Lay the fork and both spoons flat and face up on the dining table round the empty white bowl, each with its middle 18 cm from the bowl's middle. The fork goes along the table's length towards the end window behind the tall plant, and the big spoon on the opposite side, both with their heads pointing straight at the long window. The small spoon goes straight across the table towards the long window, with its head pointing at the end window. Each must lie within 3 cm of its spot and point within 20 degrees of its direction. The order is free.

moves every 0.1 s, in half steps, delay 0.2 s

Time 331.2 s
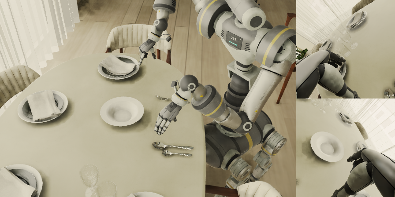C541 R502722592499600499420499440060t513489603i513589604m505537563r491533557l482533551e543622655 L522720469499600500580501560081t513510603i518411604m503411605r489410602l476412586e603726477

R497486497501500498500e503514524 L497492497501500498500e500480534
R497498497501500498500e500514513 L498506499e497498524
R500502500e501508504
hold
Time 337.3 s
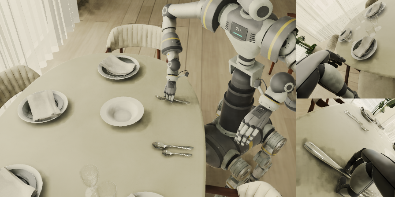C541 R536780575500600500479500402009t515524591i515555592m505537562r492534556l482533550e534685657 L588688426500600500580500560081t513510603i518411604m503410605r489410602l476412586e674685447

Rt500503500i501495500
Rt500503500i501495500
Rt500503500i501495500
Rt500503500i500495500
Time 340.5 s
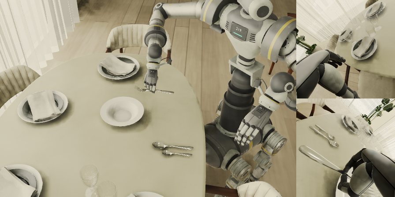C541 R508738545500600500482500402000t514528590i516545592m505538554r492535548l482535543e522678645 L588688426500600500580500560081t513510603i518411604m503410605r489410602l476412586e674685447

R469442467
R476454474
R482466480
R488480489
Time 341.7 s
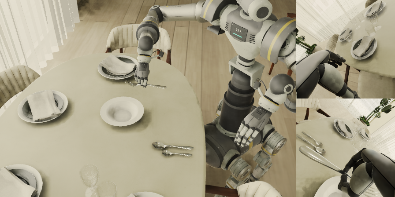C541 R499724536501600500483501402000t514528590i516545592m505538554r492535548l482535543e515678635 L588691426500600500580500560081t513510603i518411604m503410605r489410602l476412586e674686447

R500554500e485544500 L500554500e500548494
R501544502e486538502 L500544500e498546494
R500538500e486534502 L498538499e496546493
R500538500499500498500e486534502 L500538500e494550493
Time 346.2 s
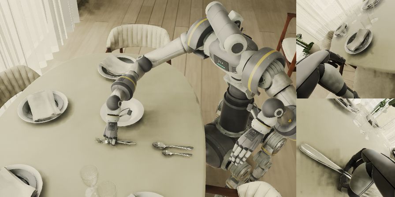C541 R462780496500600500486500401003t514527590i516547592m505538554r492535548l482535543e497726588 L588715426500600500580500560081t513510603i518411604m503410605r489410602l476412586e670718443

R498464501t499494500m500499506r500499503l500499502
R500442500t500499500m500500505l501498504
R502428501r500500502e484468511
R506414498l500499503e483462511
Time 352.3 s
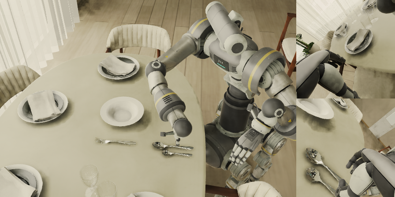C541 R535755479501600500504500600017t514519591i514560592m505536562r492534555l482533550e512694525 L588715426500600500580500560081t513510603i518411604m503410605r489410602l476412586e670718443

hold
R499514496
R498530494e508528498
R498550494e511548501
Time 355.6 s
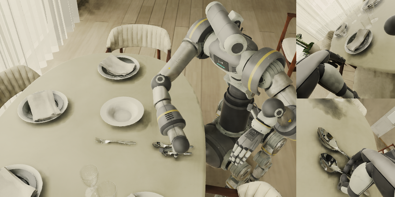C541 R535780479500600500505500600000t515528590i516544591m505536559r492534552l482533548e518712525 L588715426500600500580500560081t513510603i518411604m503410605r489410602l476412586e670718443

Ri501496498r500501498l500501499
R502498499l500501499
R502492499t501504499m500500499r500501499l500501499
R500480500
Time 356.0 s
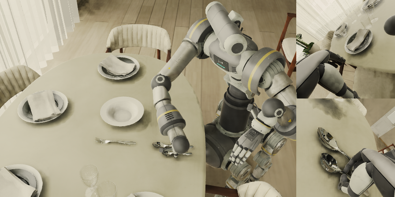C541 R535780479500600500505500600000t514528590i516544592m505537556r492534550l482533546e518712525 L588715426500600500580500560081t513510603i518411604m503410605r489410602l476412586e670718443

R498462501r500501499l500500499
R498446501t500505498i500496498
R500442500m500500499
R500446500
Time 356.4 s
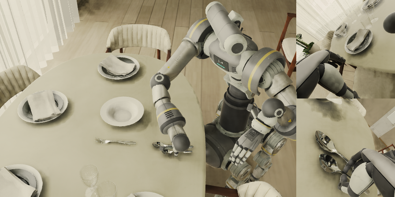C541 R535776479500600500505500600000t515528591i516544592m505537555r492535549l482534545e516710526 L588715426500600500580500560081t513510603i518411604m503410605r489410602l476412586e670718443

R500466500i501495497
hold
hold
hold
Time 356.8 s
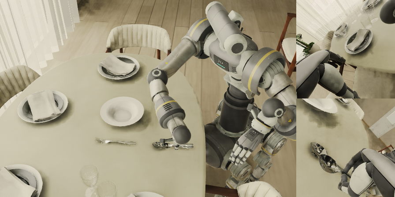C541 R535765479500600500505500600000t514529591i516544592m505537554r492536549l482534544e514705526 L588715426500600500580500560081t513510603i518411604m503410605r489410602l476412586e670718443

R488488508500496500500
R472476517500488500500e475470516
R450468529498480501500e461438524
R437466540500476500500e457418530
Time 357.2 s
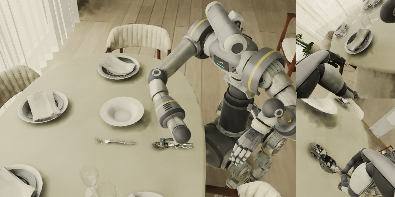C541 R534764480500600500504500600000t514529591i516544592m505537554r492536549l482534544e513705527 L588715426500600500580500560081t513510603i518411604m503410605r489410602l476412586e670718443

R421470549500472500500e456410536
R412480554500470500500e459424546
R408488555500468500500e460450556 L500500500
R408494557502468499500e460470562
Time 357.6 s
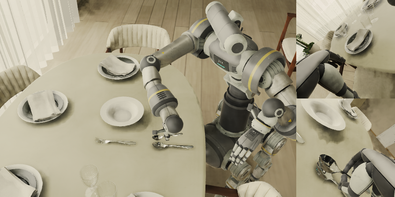C541 R521758487500600500487500599000t514529591i516544592m505537554r492536549l482534544e504689533 L588715426500600500580500560081t513510603i518411604m503410605r489410602l476412586e670718443

R406498557502468499500e463478565
R406500555500468500500e466480569
R408498557500468500500e471480569
R408500557501468502500e473482571
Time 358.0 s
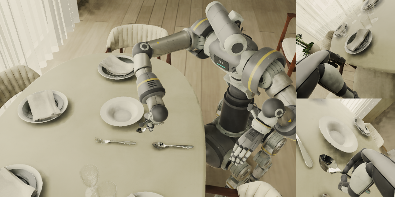C541 R501756499500600500464500593000t514529591i516544592m505537554r492536549l482534544e496681546 L588715426500600500580500560081t513510603i518411604m503410605r489410602l476412586e670718443

R408500555501468502500
R408500557500468500500
R408498557500468500500
R406500557500468500500
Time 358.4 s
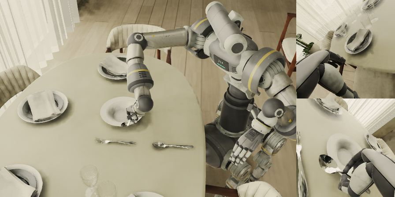C541 R481756511500600500443500582000t514529591i516544592m505537554r492536549l482534544e490677561 L588715426500600500580500560081t513510603i518411604m503410605r489410602l476412586e670718443

R408502557500468500500
R408500557498468501500
R408498555499468502500e497516580
R406500557501468502500e500522575
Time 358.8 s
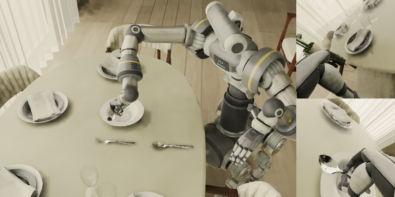C541 R461756523501600500425500566000t514529591i516544592m505537554r492536549l482534544e487675577 L588715426500600500580500560081t513510603i518411604m503410605r489410602l476412586e670718443

R406506557500468500500e502514564
R410510554500468500500e503512553
R415524552500468500500e504530547
R423544548500468500500
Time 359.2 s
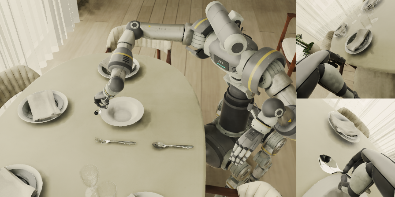C541 R441756535500600500411500547000t514529591i516544592m505537554r492536549l482534544e486678592 L588715426500600500580500560081t513510603i518411604m503410605r489410602l476412586e670718443

R442562536499470502500
R465572521499474502500t502504498
R483570511500480500500
R493562504500486500500
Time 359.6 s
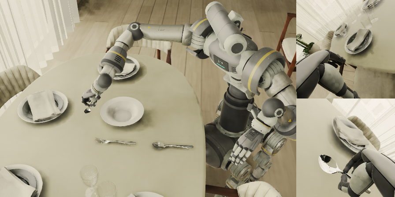C541 R425765545500600500403500525000t514529591i516544592m505537554r492536549l482534544e487685599 L588715426500600500580500560081t513510603i518411604m503410605r489410602l476412586e670718443

R500546500
R501532498498498501500
R499516498
hold
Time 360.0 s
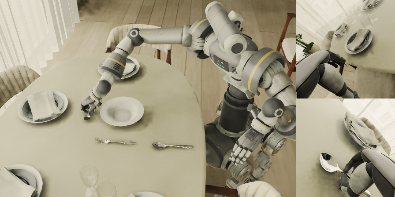C541 R423778547500600501401500514000t515528591i516544592m505537554r492536549l482534544e487692597 L588715426500600500580500560081t513510603i518411604m503410605r489410602l476412586e670718443

hold
Rt500503499i501497498
R500502500t500501500i500499500
Rt500499500i500501500
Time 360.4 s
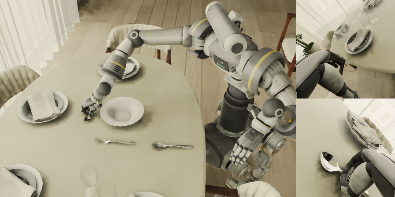C541 R423780547500600500401500514000t515528590i516544592m505537554r492536549l482534544e487693596 L588715426500600500580500560081t513510603i518411604m503410605r489410602l476412586e670718443

hold
Rt500499500i500501500
Rt500499500i500501500
Rt500497500i499503500
Rt500493500i499508500m500500502r500500502l500500501
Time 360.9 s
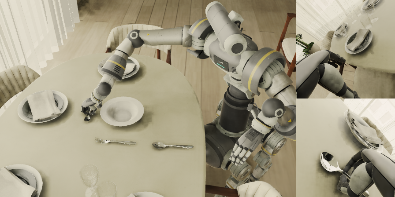C541 R423780547500600500401500514002t515527591i516545592m505537554r492536549l482534544e487693596 L588715426500600500580500560081t513510603i518411604m503410605r489410602l476412586e670718443

Rt499491501i498512500r500499504l500500502
Rt499492500i499511500m500498504r500500503l500500503
Rt499497500m500500505r500500502
R500496500m500500505r500500502
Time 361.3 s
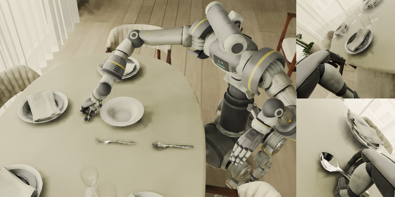C541 R423780547500600500401500514014t515519591i514555592m505537556r492535551l481534546e487693596 L588715426500600500580500560081t513510603i518411604m503410605r489410602l476412586e670718443

R500480500t500502500r500499503l501499503
R502458499500502500500m500500502
R507434496500514500500
R516418491500524500500
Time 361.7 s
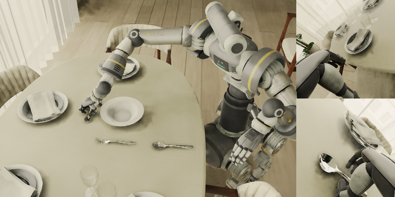C541 R423777546500600500401500514017t514518591i514560592m505537562r492535554l482533549e487692597 L588715426500600500580500560081t513510603i518411604m503410605r489410602l476412586e670718443

R539418478500532500500
R565428466502536499500e498458488
R584450454502536499500
R593472449500538500500
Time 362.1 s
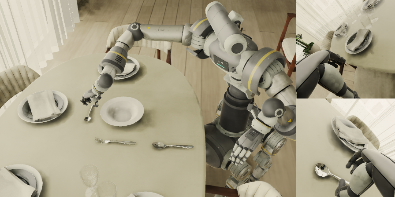C541 R429761543500600499405500533017t514519591i514560592m505537562r492534555l482533550e487685599 L588715426500600500580500560081t513510603i518411604m503410605r489410602l476412586e670718443

R599492446499538498500
R600500445501536498500
R602502444502536499500
R602502444500538500500e500506429
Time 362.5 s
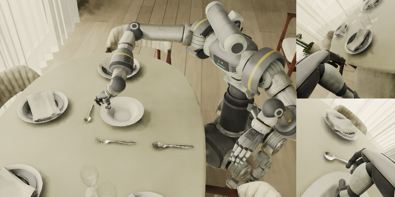C541 R449756533500600499418500557017t514519591i514560592m505536562r492534555l482533550e486681592 L588715426500600500580500560081t513510603i518411604m503410605r489410602l476412586e670718443

R600504445500538500500e503508426
R600504445499536498500e507514425
R600504445501536498500e512506421
R600504445501538498500e519496415
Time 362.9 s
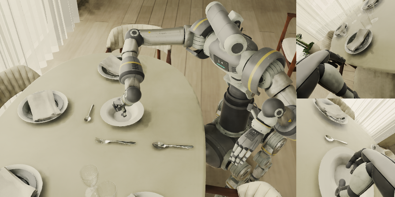C541 R470756521499600500436500577017t514519591i514560592m505536562r492534555l482533550e486682578 L588715426500600500580500560081t513510603i518411604m503410605r489410602l476412586e670718443

R599506446500538500500e524488412
R599508447500536500500e527494415
R599508447500536500500e532494417
R599510446500538500500e535504423
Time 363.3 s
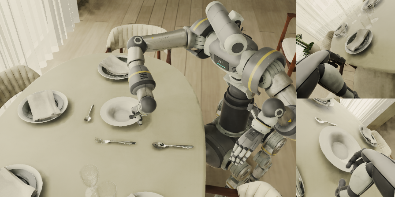C541 R492757510500600500459500591017t514519591i514560592m505536562r492534555l482533550e490682560 L588715426500600500580500560081t513510603i518411604m503410605r489410602l476412586e670718443

R597512446500536500500e534518431
R592516452499534498500e534530440
R581518457499530498500
R568516463499526498500
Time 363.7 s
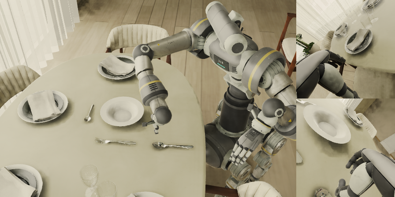C541 R513760498500600500485500599017t514519591i514560592m505536562r492534555l482533550e497683543 L588715426500600500580500560081t513510603i518411604m503410605r489410602l476412586e670718443

R554518471500520500500
R537518478500516500500
R520512490
hold
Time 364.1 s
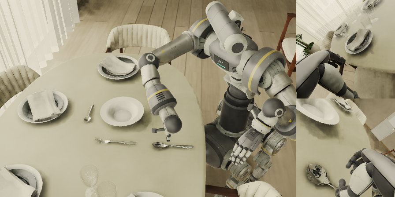C541 R527763491500600501503499600017t514519591i514560592m505536562r492534555l482533550e504689534 L588715426500600500580500560081t513510603i518411604m503410605r489410602l476412586e670718443

R500500500
hold
R499504498
R498520501
R498540501500498500500
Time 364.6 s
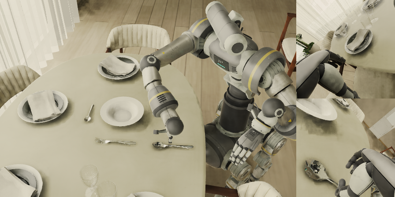C541 R528764490500600500505500600017t514519591i514560592m505536562r492534555l482533550e505691532 L588715426500600500580500560081t513510603i518411604m503410605r489410602l476412586e670718443

R500554500500496500500
R500558500
R501548502
R500534500
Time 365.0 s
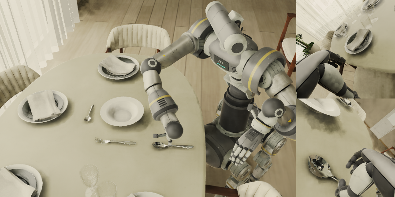C541 R528772490500600500504500600017t514519591i514560592m505536562r492534555l482533550e506695531 L588715426500600500580500560081t513510603i518411604m503410605r489410602l476412586e670718443

R500518500
hold
hold
hold
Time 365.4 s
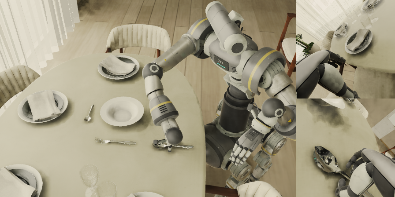C541 R528779490500600500504500600017t514519591i514560592m505536562r492534555l482533550e508700530 L588715426500600500580500560081t513510603i518411604m503410605r489410602l476412586e670718443

Rt500503500i500496500
Rt500505500i500495500
Ri500495500
Ri501495500
Rt500502500i501494500
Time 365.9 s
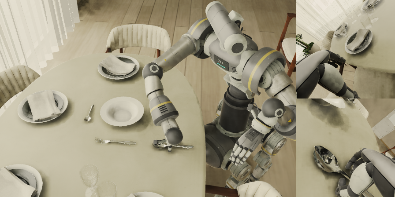C541 R528780490500600500503500600013t514521591i514557592m505536562r492534555l482533550e508700530 L588715426500600500580500560081t513510603i518411604m503410605r489410602l476412586e670718443

Rt500502500i501494500
Rt500503500i500494500
Rt500503499i500494499
Rt500500499i501494499
